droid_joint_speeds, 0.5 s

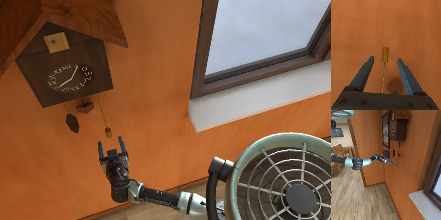R joints 65 69 -91 75 11 -60 79, 648 -361 1331, 59 -63 -50, 73 68 0, 60. Torso joints 979. Camera 262 14 2452, 21 -45 -87, -90 -44 1

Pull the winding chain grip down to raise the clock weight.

[0.12, 0.00, -0.01, 0.32, -0.01, -0.21, 0.01, 0.25, 0.000]
